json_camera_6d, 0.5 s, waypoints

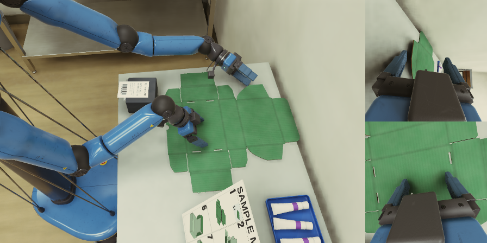R 69 39 1059, 57 38 73, 9 85 -51, 94. L 266 -167 1137, 78 62 -4, -1 -6 -100, 94. Base. Camera 1827, 0 -52 -86
{"right": {"position": [0.069, 0.039, 1.059], "rotation": [0.813, -0.363, -0.456, 0.092, 0.853, -0.514], "gripper": 0.094}, "left": {"position": [0.266, -0.167, 1.137], "rotation": [0.623, -0.781, 0.038, -0.009, -0.056, -0.998], "gripper": 0.094}, "base": [0.000, 0.000, 0.000]}

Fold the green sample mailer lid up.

{"right": {"position": [0.068, 0.044, 1.068], "rotation": [0.823, -0.364, -0.435, 0.106, 0.852, -0.513], "gripper": 0.094}, "left": {"position": [0.267, -0.144, 1.124], "rotation": [0.624, -0.781, 0.039, -0.006, -0.055, -0.998], "gripper": 0.094}, "base": [0.000, 0.000, 0.000]}
